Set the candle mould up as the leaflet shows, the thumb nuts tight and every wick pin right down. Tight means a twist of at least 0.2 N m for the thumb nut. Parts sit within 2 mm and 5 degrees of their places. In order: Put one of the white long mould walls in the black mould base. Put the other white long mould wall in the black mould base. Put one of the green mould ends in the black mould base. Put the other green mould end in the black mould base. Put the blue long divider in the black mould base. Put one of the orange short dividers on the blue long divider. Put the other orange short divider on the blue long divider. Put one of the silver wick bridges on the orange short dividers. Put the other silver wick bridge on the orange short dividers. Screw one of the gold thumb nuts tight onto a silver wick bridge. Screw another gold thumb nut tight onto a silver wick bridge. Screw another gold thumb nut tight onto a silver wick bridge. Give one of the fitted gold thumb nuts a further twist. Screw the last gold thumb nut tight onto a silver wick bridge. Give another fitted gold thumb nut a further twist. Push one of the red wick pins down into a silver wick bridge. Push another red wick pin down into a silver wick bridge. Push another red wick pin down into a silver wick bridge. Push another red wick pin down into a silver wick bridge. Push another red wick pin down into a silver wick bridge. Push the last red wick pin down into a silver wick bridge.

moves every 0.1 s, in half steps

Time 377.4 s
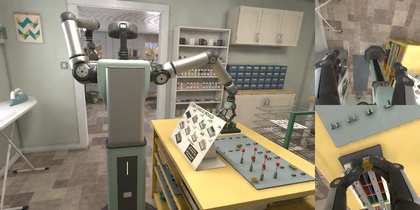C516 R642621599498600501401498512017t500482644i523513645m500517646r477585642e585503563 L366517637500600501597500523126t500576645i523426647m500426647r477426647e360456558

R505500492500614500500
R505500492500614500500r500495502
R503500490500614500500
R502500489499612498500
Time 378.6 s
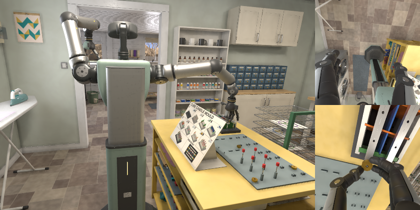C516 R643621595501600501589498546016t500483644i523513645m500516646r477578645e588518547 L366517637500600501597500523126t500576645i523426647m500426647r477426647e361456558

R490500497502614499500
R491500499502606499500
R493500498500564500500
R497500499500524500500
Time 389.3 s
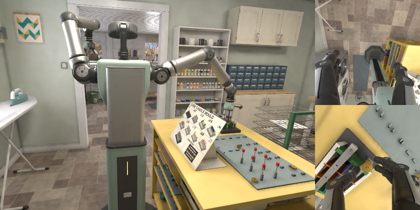C516 R640622597499600498464497407034t500473645i523524646m500525646r477603629e581497574 L366517637500600501597500523126t500576645i523426647m500426647r477426647e361456558

R496500489502386499500
R498500490502386499500
R498500490500396500500
R497500492500436500500
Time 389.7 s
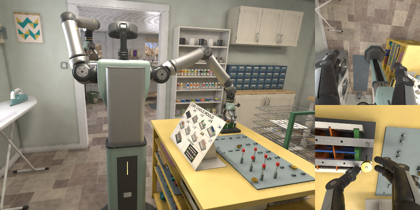C516 R640622596501600498544498410034t500473645i523525646m500525646r477603629e578496581 L366517637500600501597500523126t500576645i523426647m500426647r477426647e361456558

R498498494500474500500
R499498496
hold
hold
R499498498t500503500i500497500m500497500
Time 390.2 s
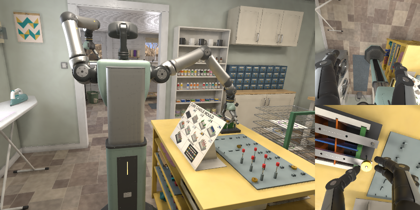C516 R640622596501600498554498416034t500473645i523525646m500525646r477603629e578496582 L366517637500600501597500523126t500576645i523426647m500426647r477426647e361456558

R499496498t500507500i500494500m500494500
Rt500510500i500491500m500491500
Rt500506500i500496500m500497500
Rt500503499m500498500r500498501
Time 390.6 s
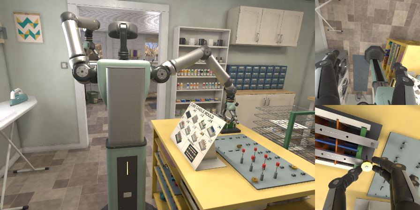C516 R640621596501600498554498416022t500479645i523518646m500518646r477603629e578496582 L366517637500600501597500523126t500576645i523426647m500426647r477426647e361456558

Rt500505498i500498499m500497499r500494505
Rt500507497i500496498m500495498r500494505
R499498496500508500500r500494505
R497498499500548500500t500510497i500494499m500493498r500494505
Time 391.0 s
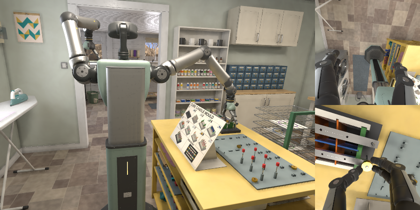C516 R640621596501600498552498414020t500480644i523515645m500517646r477597634e578496582 L366517637500600501597500523126t500576645i523426647m500426647r477426647e361456558

R498498501502590499500t500510497r500493505
R499498503502610499500r500493504
R501500504500612500500t500510497m500492498r500493504
R501500504500614500500i500498499r500493504
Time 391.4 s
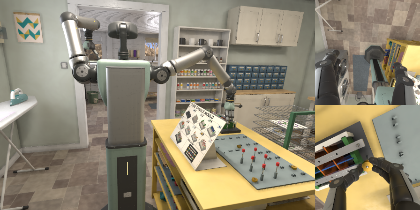C516 R640621597499600499481498402019t500481644i523512645m500517646r477588639e580497575 L366517637500600501597500523126t500576645i523426647m500426647r477426647e361456557

R503500503500616500500i500497499m500491498r500493504
R504500501500616500500m500491497r500493504
R504500501500614500500m500490497r500493504
R504500499500612500500
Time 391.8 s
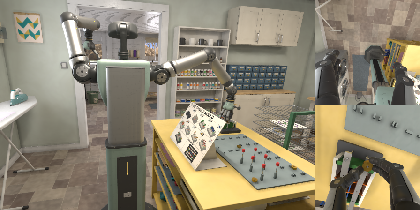C516 R641621599498600499414498449018t500482644i523513645m500518646r477581644e583500568 L366517637500600501597500523126t500576645i523426647m500426647r477426647e361456558

R506500498500616500500
R505500496500614500500
R505500496500612500500
R504500494500612500500
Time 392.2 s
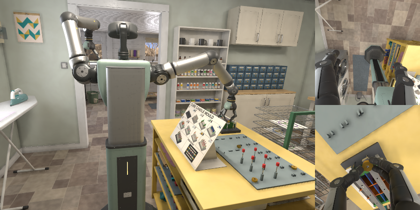C516 R642621599497600501405497532018t500482644i523513645m500518646r477578645e585505562 L366517637500600501597500523126t500576645i523426647m500426647r477426647e361456558

R504500492500614500500
R504500492500612500500
R503500490499612498500
R501500491499612498500
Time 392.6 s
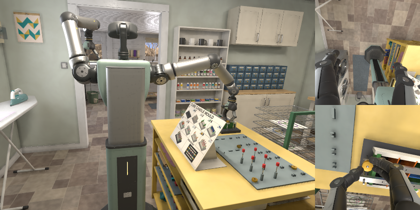C516 R643621597499600502462498592018t500482644i523513645m500518646r477578645e587509556 L366517637500600501597500523126t500576645i523426647m500426647r477426647e361456558

R500500489500612500500
R498500490500614500500
R498500490500616500500e511548500
R497500491500614500500e509544501
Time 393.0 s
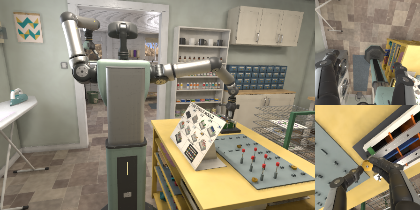C516 R643621596500600502544498590017t500482644i523513645m500517646r477578645e588515550 L366517637500600501597500523126t500576645i523426647m500426647r477426647e361456558

R495500491500612500500
R493500492499612498500
R492500495499614498500
R492500495500614500500
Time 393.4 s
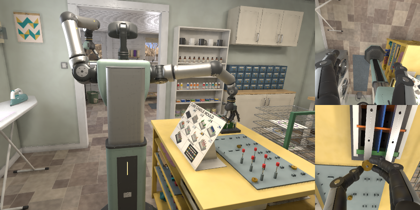C516 R642621595501600500596499528017t500482644i523513645m500517646r477578645e589520546 L366517637500600501597500523126t500576645i523426647m500426647r477426647e360456558

R492500496502608499500
R494500496502568499500
R497500497500524500500
hold
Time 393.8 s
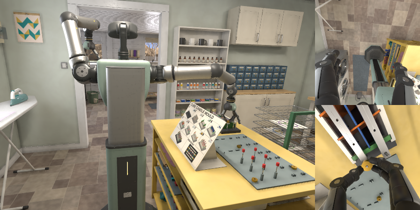C516 R641622595501600500597499476017t500482645i523512645m500517646r477578645e589524544 L366517637500600501597500523126t500576645i523426647m500426647r477426647e360456558

hold
R499500496500498500500t500507498m500494498
R499500496500496500500t500502499i500499499m500498499
R499500496500494500500t500499500i500501500m500501500
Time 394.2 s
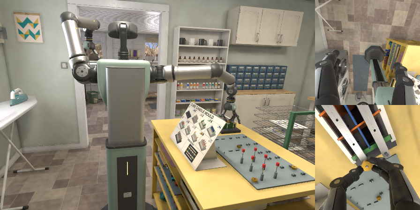C516 R641621595501600500597499477018t500481645i523512645m500517646r477578645e589524544 L366517637500600501597500523126t500576645i523426647m500426647r477426647e360456558

R499500496502488499500
R501500497502450499500i500501500m500501500
R504498499500408500500t500499500i500502500m500501500
R504498499500388500500t500498500i500503500m500503500
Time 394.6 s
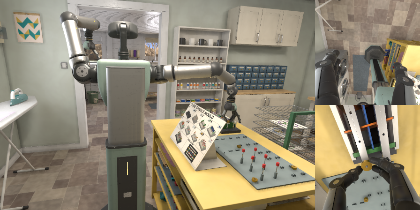C516 R642621595501600501599499515021t500479645i523514645m500518646r477578645e589521545 L366517637500600501597500523126t500576645i523426647m500426647r477426647e360456558

R504498499500386500500t500493500i500509501m500507500r500508496
R504498501500386500500t500493499i500509501r500514492
R503500503500382500500t500495500i500508501r500517489
R501500504500384500500t500499500r500516489
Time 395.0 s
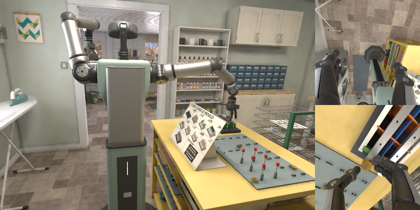C516 R644621596500600502553498585033t500473645i523522646m500524646r477589639e588515550 L366517637500600501597500523126t500576645i523426647m500426647r477426647e360456558

R499500503500386500500r500512491
R497500503500384500500r500508494
R496500506500384500500
R493500505500384500500r500502498e499502545
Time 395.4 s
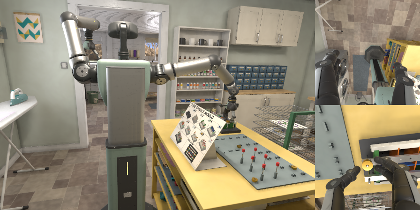C516 R644621597499600502470498595034t500473645i523524646m500525646r477602630e587510556 L366517637500600501597500523126t500576645i523426647m500426647r477426647e360456558

R492498503502386499500
R492498503502384499500
R494498500500386500500r500503497
R491500499500384500500
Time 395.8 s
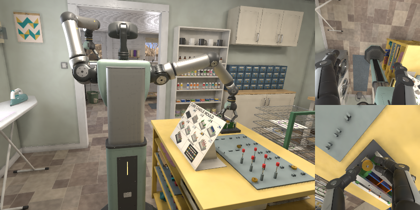C516 R643621599498600501408497540034t500474645i523524646m500525646r477600632e586506560 L366517637500600501597500523126t500576645i523426647m500426647r477426647e361456558

R490500497500384500500
R490500497500382500500
R490500497502392499500
R494500496502432499500
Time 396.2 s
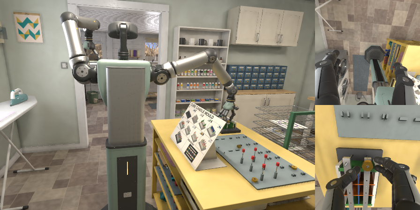C516 R641622599497600499410497457034t500474645i523524646m500525646r477601631e583501567 L366517637500600501597500523126t500576645i523426647m500426647r477426647e361456558

hold
hold
hold
R498498494499500498500t500503500i500498501m500497500r500502498
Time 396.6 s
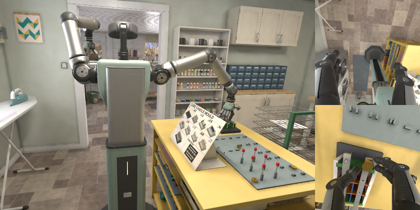C516 R641622599497600499415497448034t500474645i523524646m500525646r477601631e583500568 L366517637500600501597500523126t500576645i523426647m500426647r477426647e361456558

Rt500507500i500494501m500493500
R498498494t500510500i500491500m500490500
Rt500503500i500499500m500499500
Rt500504499i500497499m500497499r500502498
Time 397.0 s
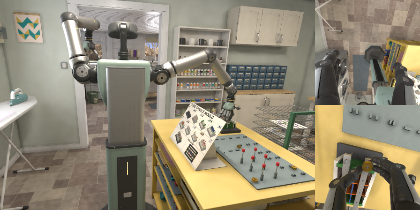C516 R641621598498600499415498448023t500479645i523519647m500519647r477600632e583500567 L366517637500600501597500523126t500576645i523426647m500426647r477426647e361456558

Rt500507497i500496498m500495498r500499501
Rt500509497i500493498m500493498r500495504
R499498496500508500500r500493505
R499498498500544500500t500509497i500496499m500493498r500493505
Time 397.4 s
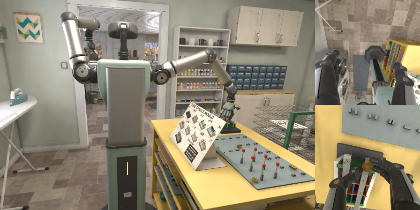C516 R641622598498600499412498453020t500481644i523513645m500519646r477594636e583500567 L366517637500600501597500523126t500576645i523426647m500426647r477426647e361456558

R501498497502582499500t500509497i500497499m500492498r500493505
R503498497502600499500i500497499m500491497r500493504
R503498497500604500500t500509497r500493504
R505498496500606500500m500490497
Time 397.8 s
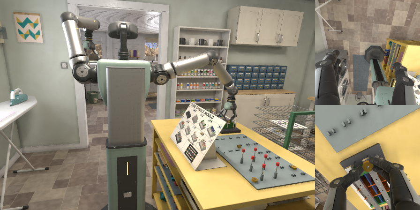C516 R642622598498600501403497525019t500482644i523513645m500519646r477586641e585504562 L366517637500600501597500523126t500576645i523426647m500426647r477426647e361456558

R505498496500606500500t500509497r500494503
R504498494500606500500i500497499r500494503
R504500494499604498500
R504500492499602498500r500496502
